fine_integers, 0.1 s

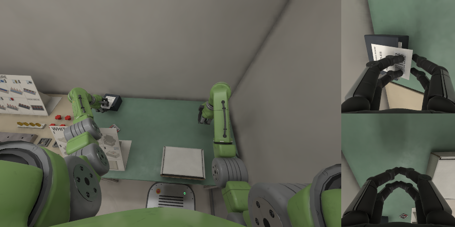R 497 -156 1045, 6 9 -99, -100 2 -6, 0, tips 18 -3 146, 18 7 146, -18 6 146, -18 -3 146. L 640 527 943, 46 -5 -89, -88 9 -46, 17, tips 18 37 147, 18 4 137, -18 4 137, -18 38 147. Base. Head 4 56. Camera 104 6 1680, 56 4 -83, 7 -100 0
49710,-15556,104464,-21284,21710,325,0,1846,-264,14562,1842,674,14606,-1842,613,14570,-1842,-323,14609,64036,52673,94329,-18586,20640,-5054,1670,1809,3715,14717,1842,445,13714,-1842,426,13719,-1842,3763,14704,0,0,0,695,9788

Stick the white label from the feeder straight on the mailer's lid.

49740,-15541,104449,-21284,21712,345,0,1846,2166,12963,1842,-2873,12147,-1842,-2806,12144,-1842,3235,11979,63966,52666,94095,-18617,20645,-5050,669,1809,2480,14771,1842,415,13788,-1842,384,13786,-1842,2965,14756,12,-1,0,684,9784
